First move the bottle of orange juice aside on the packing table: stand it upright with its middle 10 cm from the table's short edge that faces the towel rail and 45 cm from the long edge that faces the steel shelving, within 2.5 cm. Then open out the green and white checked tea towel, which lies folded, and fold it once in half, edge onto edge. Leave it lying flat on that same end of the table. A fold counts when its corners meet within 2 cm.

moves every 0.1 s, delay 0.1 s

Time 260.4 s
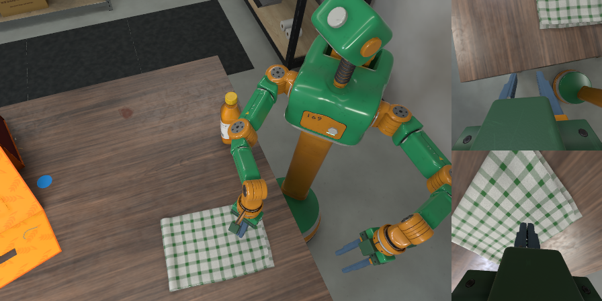C558 R507744326489598485578500438001e512695385 L575726300455589490479500598035e640684339

R471517535510500493500
R473519533509500494534
R483512521505500497500
R495504509
hold
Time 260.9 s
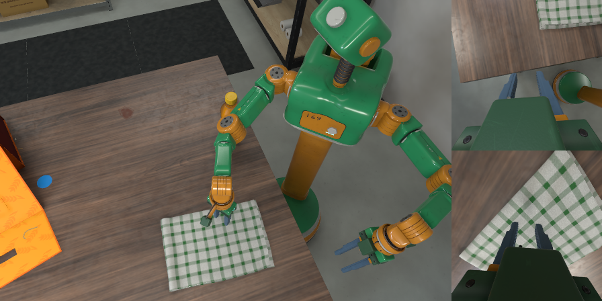C558 R495752340499600498578499438035e504697391 L575726300455589490479500598035e640684339

R502498501
R505488498499500501500
R510480494497500503500
R517482488494500505500
R525490482491500507500
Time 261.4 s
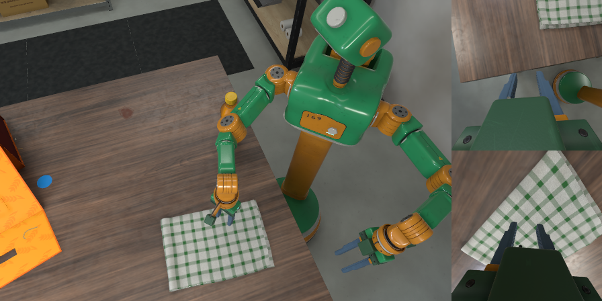C558 R498746337495600495578501438035e504696391 L575726300455589490479500598035e640684339

R532498476489500508500
R536504472487500509500
R537506470486500509500
R537505470486500509500e526511487
R538505471486500509500
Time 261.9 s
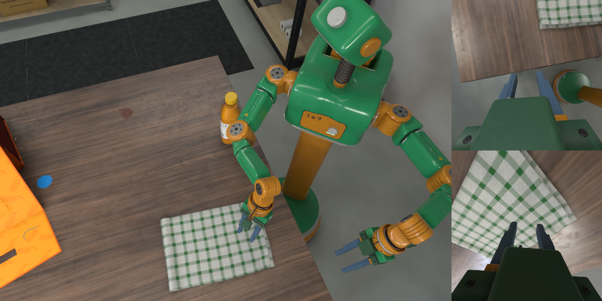C558 R515747322478594475578501438035e511699386 L575726300456589490479500598035e640684339

R536504473486499509500
R522502483491499506500
hold
R499500501
hold
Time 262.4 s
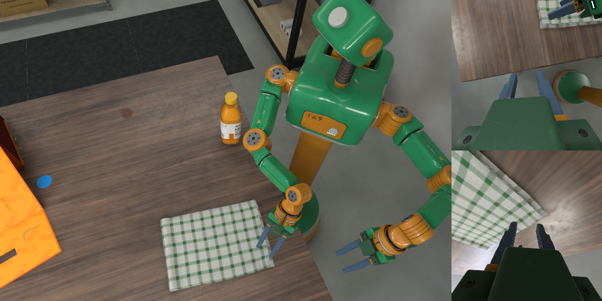C558 R527748313468587461578501438035e522701381 L575726300455589490479500598035e640684339

hold
hold
hold
R499500502
hold
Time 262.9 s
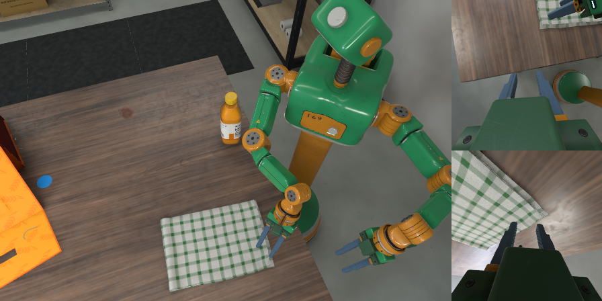C558 R527748313469587461578501438035e522702382 L575726300455589490479500598035e640684339

hold
hold
R500500502
R497507498
R493519489500500499500
R491524487
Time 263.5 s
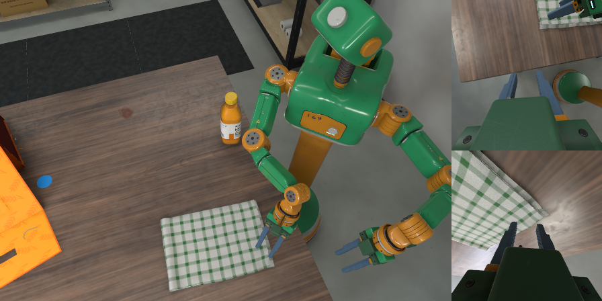C558 R526749312469587461578501438035e523702382 L575726300455589490479500598035e640684339

R494520493
R498512498499500500507
R501505500
R503503502500499500500
R503503503502498499500
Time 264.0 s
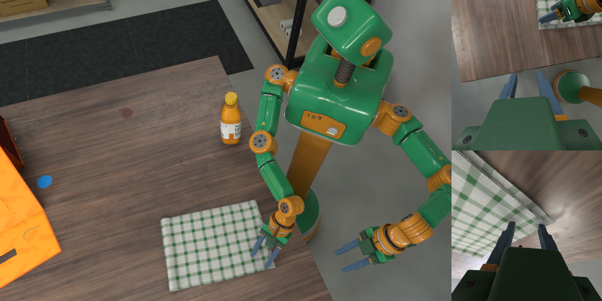C558 R524757308469587461578500438042e528703380 L575725300455589490479500598035e640684339

R504503507503496498500
R506503513504494497500
R507503519506492497500
R508503523507490496500
R510503524508489496500
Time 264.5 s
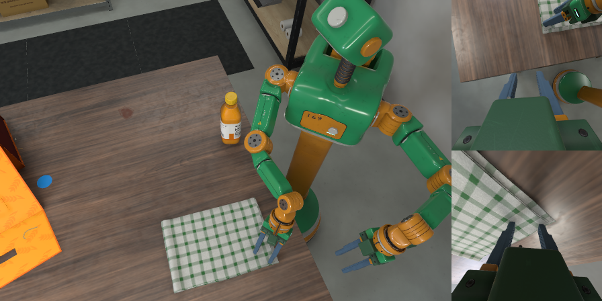C558 R527758312475589463583500445042e523704382 L575726300455589490479500598035e640684339

R510504525510489496500
R511504525510489496500
R511504525510489496500
R510504524510489497500
R510504524510489498500
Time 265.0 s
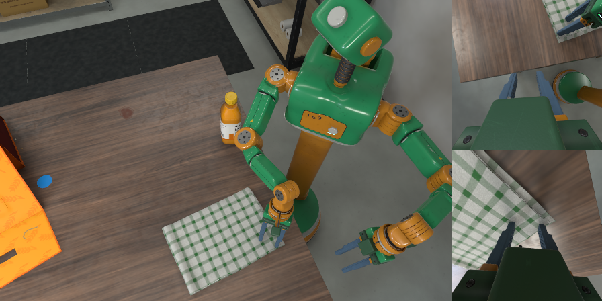C558 R532758323489595472593500462042e516706386 L575726300455589490479500598035e640684339

R509504522509490498500
R508504519508491498500
R505503516507493499500
R503503512505495500500
R502503507503497500500
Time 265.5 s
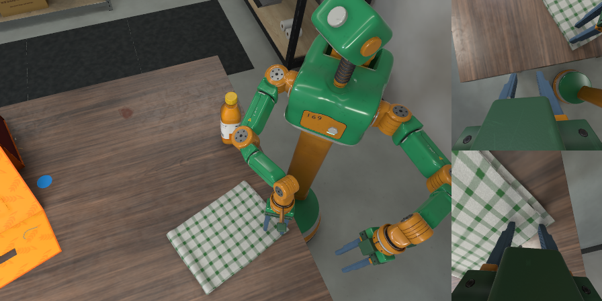C558 R537758332496598483598500478042e514706387 L575726300455589490479500598035e640684339

R501503505
hold
hold
hold
R500501502 L500498502
R500495502e501491499 L500492502e498493499
